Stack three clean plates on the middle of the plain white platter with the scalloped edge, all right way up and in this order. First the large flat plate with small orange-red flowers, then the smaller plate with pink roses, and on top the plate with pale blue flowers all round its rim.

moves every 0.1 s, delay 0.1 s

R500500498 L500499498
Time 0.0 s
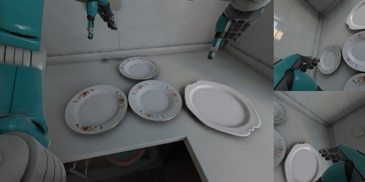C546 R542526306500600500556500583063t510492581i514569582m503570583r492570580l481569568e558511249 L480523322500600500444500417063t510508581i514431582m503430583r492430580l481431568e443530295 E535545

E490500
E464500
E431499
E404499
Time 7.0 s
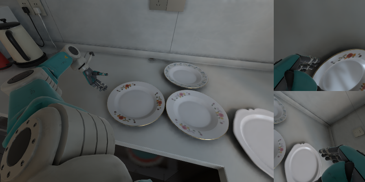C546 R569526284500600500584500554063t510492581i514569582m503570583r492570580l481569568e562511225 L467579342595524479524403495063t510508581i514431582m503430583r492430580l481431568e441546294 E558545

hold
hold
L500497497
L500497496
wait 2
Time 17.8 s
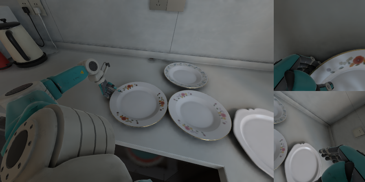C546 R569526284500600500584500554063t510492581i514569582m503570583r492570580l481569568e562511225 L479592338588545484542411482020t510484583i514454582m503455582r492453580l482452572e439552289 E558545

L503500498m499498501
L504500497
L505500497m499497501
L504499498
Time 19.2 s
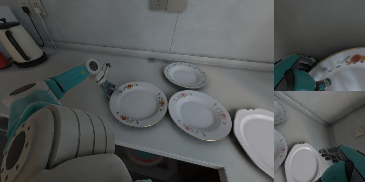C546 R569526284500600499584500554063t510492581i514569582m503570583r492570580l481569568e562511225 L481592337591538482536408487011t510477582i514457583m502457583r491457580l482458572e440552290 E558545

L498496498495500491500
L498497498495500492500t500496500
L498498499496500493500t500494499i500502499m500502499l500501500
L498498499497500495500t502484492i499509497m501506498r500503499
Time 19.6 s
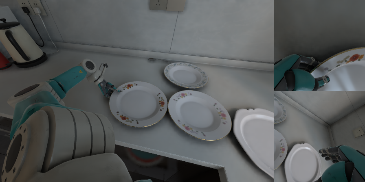C546 R569526284500600500584500554063t510492581i514569582m503570583r492570580l481569568e562511225 L480590338595525480524403493008t510473582i514455583m502455583r492455581l482456572e441554291 E558545

L499498498498500497500t505473481i499517494m501510496r500505498l500502500
L499499498499500498500t507470471i499521490m501513494r501507498l500504499
L499499498t506472474
Li499521489m500513494l501504499
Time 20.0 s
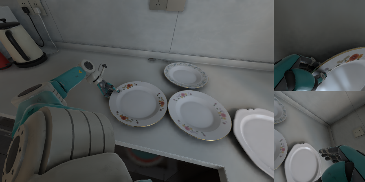C546 R569526284500600500584500554063t510492581i514569582m503570583r492570580l481569568e562511225 L480590338596520479520402496000t511466579i514458582m503457582r492456580l481457572e442554291 E558545

hold
Lr500506498
hold
hold
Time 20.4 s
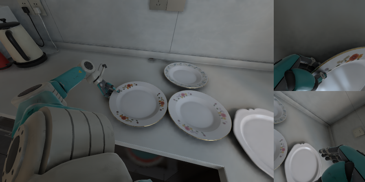C546 R569526284500600500584500554063t510492581i514569582m503570583r492570580l481569568e562511225 L480590338596520479520402495000t510466580i514458582m502457582r492457580l482458572e442554291 E558545

L499498498499500499500
L498497499499500497500
L496496499499500496500
L495496499499500495500
L496495499498500494500
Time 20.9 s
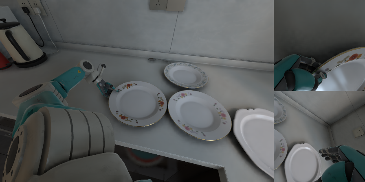C546 R569526284500600500584500554063t510492581i514569582m503570583r492570580l481569568e562511224 L479590338596517479516401496000t510467580i514459582m502457582r492457580l482458572e442555291 E558545

L497494498498500493500
L498494498498500493500
L498494498498500492500
L498494499498500492500
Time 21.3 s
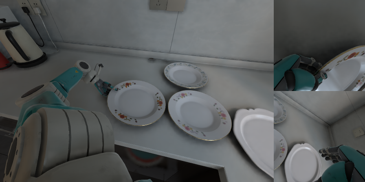C546 R569526284500600499584500554063t510492581i514569582m503570583r492570580l481569568e562511224 L478588338597507478507400498000t510468580i514459581m502457582r492458580l482460572e443555292 E558545

L498494498498499492500t506470473i499519491
L499494498498499492500
L499494498498500493500
L500494498498500493500
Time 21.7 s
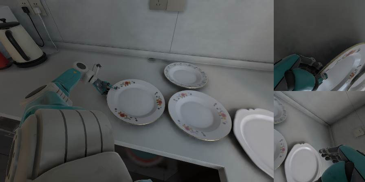C546 R569526284500600499584500554063t510492581i514569582m503570583r492570580l481569568e562511224 L477586338598496479496400501001t511468580i514458582m503456582r492458580l482461571e444556293 E558545

L500495497498500493500
L500495497498500494500
L500495497499500495500
hold
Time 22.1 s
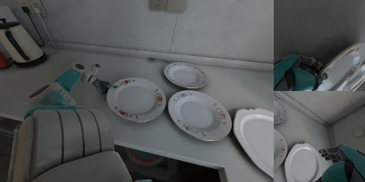C546 R569526284500600500584500554063t510492581i514569582m503570583r492570580l481569568e562511224 L477584338597488479489401503001t511468580i515458582m503456582r492458580l483461571e446557294 E558545

hold
L501497497499500498500
hold
E499500
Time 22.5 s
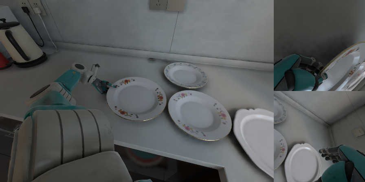C546 R569526284500600500584500554063t510492581i514569582m503570583r492570580l481569568e562511224 L477584338597487479487401503001t511468580i515458582m503456582r492458580l483461571e446557294 E558545

E485500
E459500
E426500
E395500
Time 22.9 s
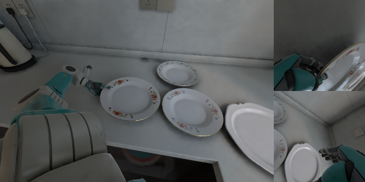C546 R563526290500600499578500562063t510492581i514569582m503570583r492570580l481569568e562511230 L466584335598487489487401502001t511468580i515458582m503456582r492458580l483461571e439557288 E552545

E371500
E357500
E354500
E363500
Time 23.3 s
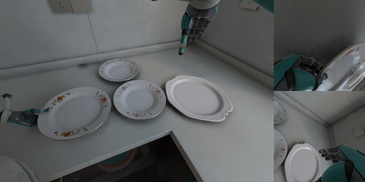C546 R520526313500600500533500595063t510492581i514569582m503570583r492570580l481569568e552511262 L414584299589487543488401495001t511468580i515458582m503456582r492458580l483461571e417557245 E520545

E383500
E412500
E446500
Lt505470474i498521490r500504499
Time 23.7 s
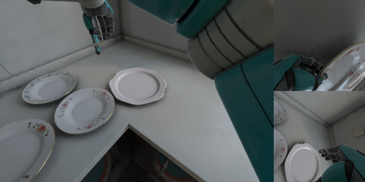C546 R477526312500600500484500599063t510492581i514569582m503570583r492570580l481569568e529511282 L391584249558487581492401489001t511468580i515458582m503456582r492458580l483461571e419557203 E491545

hold
hold
hold
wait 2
R503501499499502502500 L504494502
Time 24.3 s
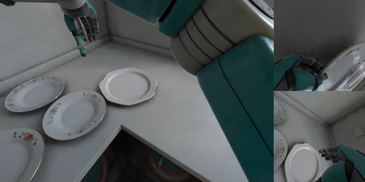C546 R473526310500600500478500598063t510492581i514569582m503570583r492570580l481569568e526511284 L390584242553487584493401489001t510468580i515458582m503456582r492458580l483461571e421557198 E488545

R503503499497504503500 L505490506502500500500
R503504499496505504500e501499500 L507488509503500500500
R503504500496505504500e503498499 L507487510503501500500
R504504500495506505500 L507486511503501500500
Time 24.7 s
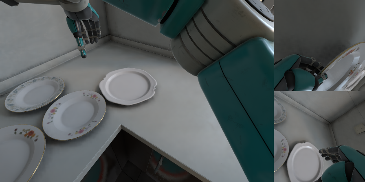C546 R473527310497600496482503598063t510492581i514569582m503570583r492570580l481569568e527512284 L391581245553486584494401488001t510468580i515458582m503456582r492458580l483461571e422557196 E488545

R504505500494507506500 L508486512503500500500
R505506501494507506500 L508488513504500500500
R506506501494508506500 L508490514
R507506502493509507500 L510493517503500500500
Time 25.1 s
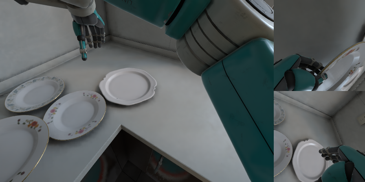C546 R474529311488599489491510599063t510492581i514569582m503570583r492570580l481569568e529513285 L393577250554485583495401485001t510468580i515458582m503456582r492458580l483461571e422557195 E488545

R507507502493509507500 L511495519502500500500
R508508502492509508500 L511496520
R509508501492510508500 L511497521
R510508501492511508500 L513497521
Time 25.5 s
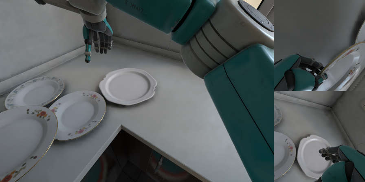C546 R476532312476595480503521598063t510492581i514569582m503570583r492570580l481569568e532516287 L397575259554485583496401484001t510468580i515458582m503456582r492458580l483461571e422558197 E488545

R509508502491511508500 L516497522
R509508503491511509500 L518497523
R510509504491511509500 L519497524
R511509505490512509500 L520496526501499499500t506471474i498521489r501505498
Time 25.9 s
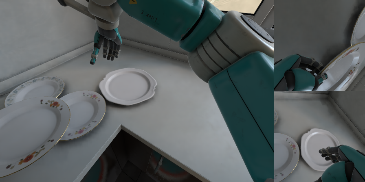C546 R479536313461588473516535592063t510492581i514569582m503570583r492570580l481569568e536520288 L402574269554485583496401484001t510468580i515458582m503456582r492458580l483461571e421559199 E488545

R512509506490512510500 L520496527
R514510506490512510500 L521496527
R515510506490512510500 L521496527
R516510506490513510500 L521496525t505470474m501513496r500503499
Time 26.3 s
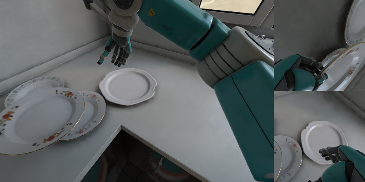C546 R483540316444577469525551582063t510492581i514569582m503570583r492570580l481569568e542525289 L410574281554485583496401484001t511469580i515458582m503456582r492458580l483461571e419558203 E488545

R517510506490513510500 L521497523
R519510506490513510500 L522498523
R520510506489512510500 L524498524501499499500
R521511506489512510500e514518497 L525499523
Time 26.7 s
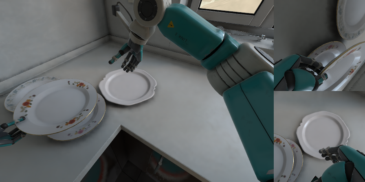C546 R489544319427562471531567568063t510492581i514569582m503570583r492570580l481569568e550530289 L419573292554485583496401484001t510469580i515458582m504456582r492457580l483461571e417557209 E488545

R521512505490513510500 L526499521501498500500
R522512504490513510500 L526499520501497500500
R522511502490513510500 L526499519
R523511502489513510500 L526499519501498499500
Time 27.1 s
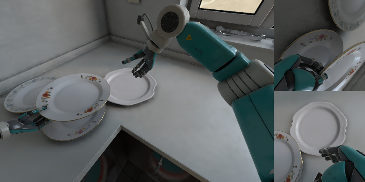C546 R497549322414546477531581550063t510492581i514569582m503570583r492570580l481569568e558537287 L429573302551485584497401485001t510469580i515458582m504456582r492457580l483461571e416557216 E488545

R524512502489512510500 L526499519501497500500
R526511502490512510500 L525498519501497500500
R527511502491512509500 L526497518501498499500
R527512503491512509500 L527497517501498499500
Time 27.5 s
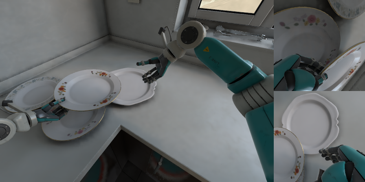C546 R507553324405530489525592530063t510492581i514569582m503570583r492570580l481569568e566542282 L439574311549486586499401485001t510469580i515458582m504456582r492457580l483461571e418562225 E488545

R526513504490512509500 L527498516501498500500
R524512504491511509500 L527498515501498500500
R523510503491511509500 L527498515501498499500
R524510501491510508500 L525498513501498499500
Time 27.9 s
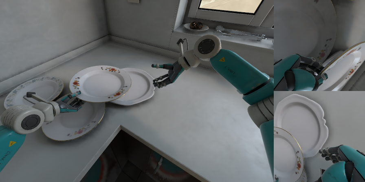C546 R517559327401516502517598513063t510492581i514569582m503570583r492570580l481569568e573546276 L450574319546487588500401486001t510469580i515458582m504456582r492458580l483461571e424567234 E488545

R524510499492510508500 L523499511501498499500
R524509497493510508500 L522498510501498499500
R523508496493509507500 L521498509501498500500
R522507496493509506500 L520499508500498500500
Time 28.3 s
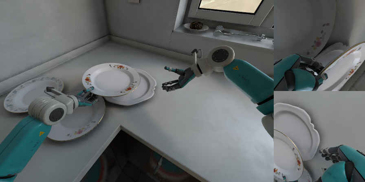C546 R528563328401505516505600499063t510492581i514569582m503570583r492570580l481569568e578547271 L460574325543488589500401487001t510469580i515458582m504456582r492457580l483461571e431570242 E488545

R521506496493508506500 L519500507500498500500
R521505496493508506500 L518500506500498500500
R520505495494507506500 L516500506500498500500
R517504495495506505500 L514501505500498500500
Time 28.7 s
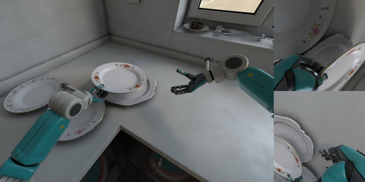C546 R537566327404499528495599488063t510492581i514569582m503570583r492570580l481569568e582547266 L469574329541491591502401489001t510469580i515458582m504456582r492457580l483461571e438572247 E488545

R514503495496506504500 L513502504
R512502495496505504500 L511502504501499499500
R511501496497504503500 L508501503501499500500
R506500498498502502500 L504500501
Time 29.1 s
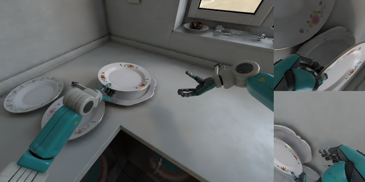C546 R544567326407494537487597482063t510492581i514569582m503570583r492570580l481569568e584546263 L474576332539493592504401490001t510469580i515459582m504456582r492458580l483461571e443572251 E488545

hold
hold
R499499497 Lt506470474m499514494r501504499
L500498498
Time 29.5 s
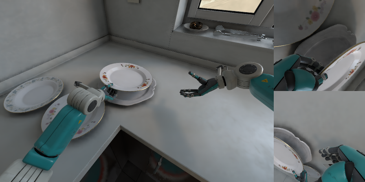C546 R546567326408493538485597480063t510492581i514569582m503570583r492570580l481569568e584546262 L475576333539493592505401491001t510469580i515458582m504456582r492457580l483461571e444572252 E488545

hold
L500502499502500498500i499521488m500513495
L499505500
L500508501501500498500
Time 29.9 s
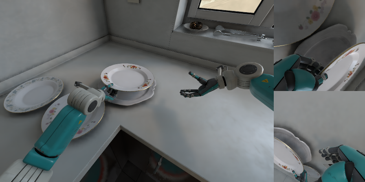C546 R546567326408493538485597480063t510492581i514569582m503570583r492570580l481569568e584546262 L476577333538493592504401491001t510469580i514459582m502456582r493458580l483461571e444573252 E488545

L501509501500501498500
L501510501500501497500
L501508501500500497500
L501505500498500499500
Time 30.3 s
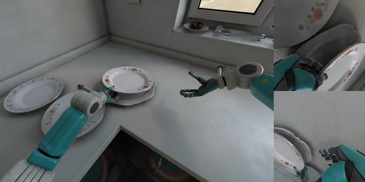C546 R546567326408493538485597480063t510492581i514569582m503570583r492570580l481569568e584546262 L476581334539493592502400492001t510469580i514458581m502456582r493458580l483461571e445573252 E488545

L500503498496500501500
L499501497495500502500
L499500497494500502500
L499500498493500502500m501511496r500503499
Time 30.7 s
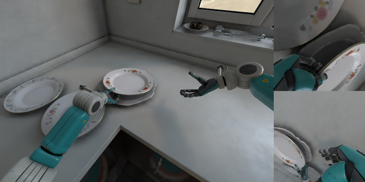C546 R546567326408493538485597480063t510492581i514569582m503570583r492570580l481569568e584546262 L476584334539500592504400499000t510468580i513459581m502457582r493459580l483461571e446572253 E488545

L498499498492499503500
L498499498492499503500
L499500498492500503500
L500500497492500503500
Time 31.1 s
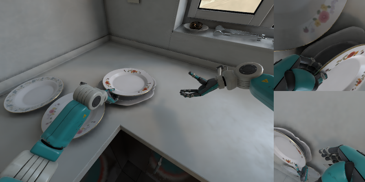C546 R546567326408493538485597480063t510492581i514569582m503570583r492570580l481569568e584546262 L476584334538513592508401511000t510468580i513459581m502458582r493458580l483461571e446570256 E488545

L500500497492500503500
L499499498493500503500
L498499498493499503500t506472475
L498499498493499503500e503489510
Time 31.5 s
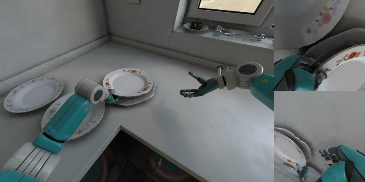C546 R546567326408493538485597480063t510492581i514569582m503570583r492570580l481569568e584546262 L476585334537526589513403522000t510467580i513459581m503459582r493458580l482460571e447567259 E488545

L499499498494500502500
L499499498495500502500t505473476l500502500e502489509
L500498498495500502500
L499498498496500502500
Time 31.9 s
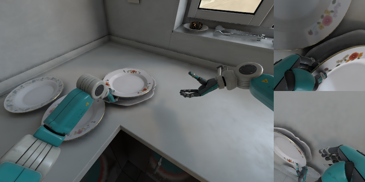C546 R546568326408493538485597480063t510492581i514569582m503570583r492570580l481569568e584546262 L476586333536535587517406531000t511467580i513459581m503458582r493458580l482459572e447564261 E488545

L499499498497500501500t505473477l501504499e502492507
L499499498498499500500
hold
hold
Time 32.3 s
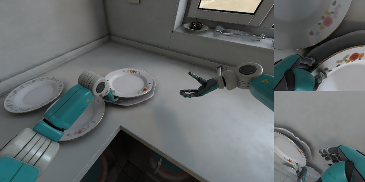C546 R546568326408493538485597480063t510492581i514569582m503570583r492570580l481569568e584546262 L476586333534540585519409536000t510467579i513459581m503458582r493458580l482459572e447561263 E488545

L500499499496500502500t504478485i500516493m500507497l501503499
L500499500494500503500t501492496i500506498m500503499r500501500l500501500
L500499500493500503500t500501500i501499500m500499500r500499500l500499500e508487510
L500498500493499502500t500503500i501497500m500497500r500497500l500497500
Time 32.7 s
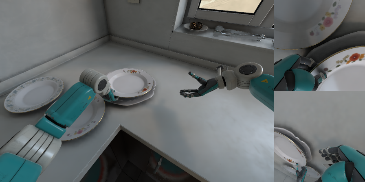C546 R546568326408493538485597480063t510492581i514569582m503570583r492570580l481569568e584546263 L476586334533545583521411540000t510467580i512458581m502458582r493458580l482458572e449559265 E488545

L499497499493499502500t500505500i500496500m500495500r500495500l500497500
L499497499494499503500t500526502i500482501m500486500r500483500l499487500
L499498499494500503500i501478500m501485500r500484500l500485499
L500499499494500503500i501487500m501491500r500491500l501488498
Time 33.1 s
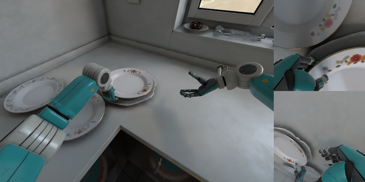C546 R546567326408493538485597480063t510492581i514569582m503570583r492570580l481569568e584546262 L476586334530554578524416549015t510476581i513450582m502451583r492450581l482450573e452555268 E488545

L500499499493499502500t500508500i501500500m500498500r499500500l502494498
L500499498493499502500i500506500l501497498
L500499499493500503500l500499500
L500499499494500503500t500501500l500502501
